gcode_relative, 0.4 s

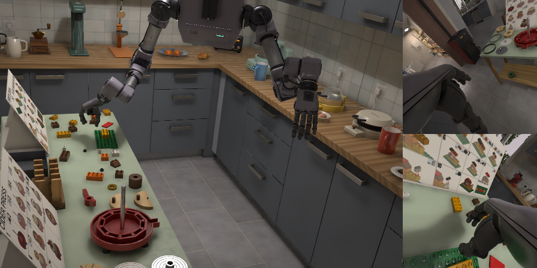R 259 -485 913, 0 0 -100, -14 -99 0, 48, tips 15 15 124, 23 78 125, 5 79 125, -11 40 66, -27 37 59. L 593 425 1179, 0 0 -100, -100 0 0, 96, tips 15 12 123, 26 -105 124, 5 -106 125, -16 -106 122, -40 -102 103. Base. Camera 2024 287 1730, -91 -12 -40, -18 98 10

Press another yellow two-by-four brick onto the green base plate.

T1 G91 G1 X14.5 Y-37.8 Z-1.9 A0.3 B-0.3 C-16.1 S48.4
